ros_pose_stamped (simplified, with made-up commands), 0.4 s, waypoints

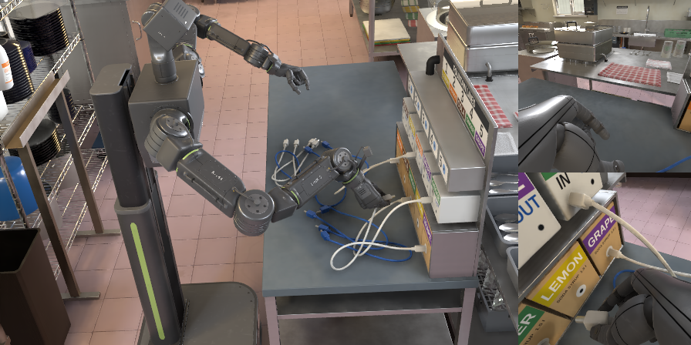R 653 -177 126, 58 53 -62, 28 -84 -46, 3, tips 11 29 104, 14 52 105, 5 37 53, -9 36 47, -18 35 43. L 446 355 228, 42 -50 -76, -77 -64 0, 17, tips 13 -19 104, 13 -60 105, 5 -37 62, -8 -34 56, -18 -33 50. Base. Camera 410 -1585 1178, -6 83 -55, 100 2 -9
right_pose: {position: {x: 0.6534, y: -0.1773, z: 0.1262}, orientation: {x: -0.898, y: -0.053, z: -0.338, w: 0.277}}
right_gripper: {position: 0.0033}
right_thumb: {thumb_x: 0.0110, thumb_y: 0.0286, thumb_z: 0.1044}
right_index: {index_x: 0.0136, index_y: 0.0517, index_z: 0.1051}
right_middle: {middle_x: 0.0054, middle_y: 0.0374, middle_z: 0.0531}
right_ring: {ring_x: -0.0085, ring_y: 0.0357, ring_z: 0.0469}
right_little: {little_x: -0.0183, little_y: 0.0353, little_z: 0.0429}
left_pose: {position: {x: 0.4458, y: 0.3553, z: 0.2280}, orientation: {x: 0.851, y: -0.396, z: 0.313, w: 0.146}}
left_gripper: {position: 0.0171}
left_thumb: {thumb_x: 0.0128, thumb_y: -0.0186, thumb_z: 0.1044}
left_index: {index_x: 0.0129, index_y: -0.0599, index_z: 0.1054}
left_middle: {middle_x: 0.0054, middle_y: -0.0368, middle_z: 0.0620}
left_ring: {ring_x: -0.0083, ring_y: -0.0343, ring_z: 0.0561}
left_little: {little_x: -0.0178, little_y: -0.0328, little_z: 0.0502}
base: {forward: 0.0000, left: 0.0000, turn_left: 0.000}

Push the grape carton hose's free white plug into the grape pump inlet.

right_pose: {position: {x: 0.6760, y: -0.1763, z: 0.1735}, orientation: {x: -0.834, y: 0.143, z: -0.383, w: 0.371}}
right_gripper: {position: 0.0000}
right_thumb: {thumb_x: 0.0156, thumb_y: 0.0565, thumb_z: 0.0916}
right_index: {index_x: 0.0180, index_y: 0.0250, index_z: 0.0921}
right_middle: {middle_x: 0.0054, middle_y: 0.0374, middle_z: 0.0530}
right_ring: {ring_x: -0.0088, ring_y: 0.0350, ring_z: 0.0475}
right_little: {little_x: -0.0179, little_y: 0.0354, little_z: 0.0430}
left_pose: {position: {x: 0.4458, y: 0.3552, z: 0.2280}, orientation: {x: 0.851, y: -0.397, z: 0.313, w: 0.145}}
left_thumb: {thumb_x: 0.0127, thumb_y: -0.0188, thumb_z: 0.1043}
left_index: {index_x: 0.0127, index_y: -0.0590, index_z: 0.1054}
left_middle: {middle_x: 0.0053, middle_y: -0.0369, middle_z: 0.0619}
left_ring: {ring_x: -0.0083, ring_y: -0.0342, ring_z: 0.0562}
left_little: {little_x: -0.0177, little_y: -0.0328, little_z: 0.0510}
base: {forward: 0.0000, left: 0.0001, turn_left: 0.000}
